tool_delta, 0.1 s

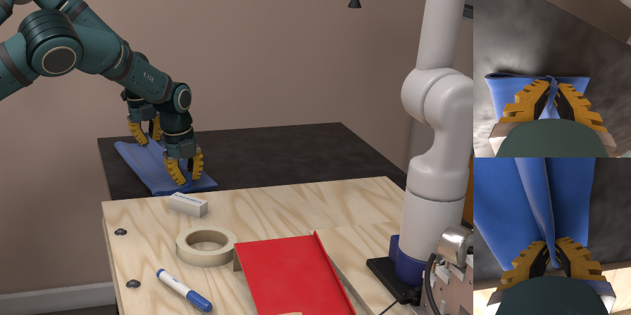R -99 620 1427, 15 99 8, 89 -17 42, 5. L -217 620 1678, 16 98 7, 89 -17 42, 3. Camera 629, 1 37 93, 100 -3 0

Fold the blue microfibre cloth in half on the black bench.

R500500500500500500510 L500500500500500500514
